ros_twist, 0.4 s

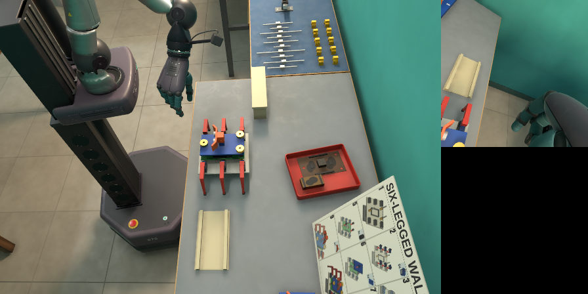R 334 -248 265, 0 -1 -100, -48 -88 0, 27, tips 15 18 124, 15 76 126, 7 44 74, -10 40 66, -22 39 59. Base. Camera 426 -919 972, -2 58 -81, 98 -13 -12

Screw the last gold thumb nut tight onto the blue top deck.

finished: true
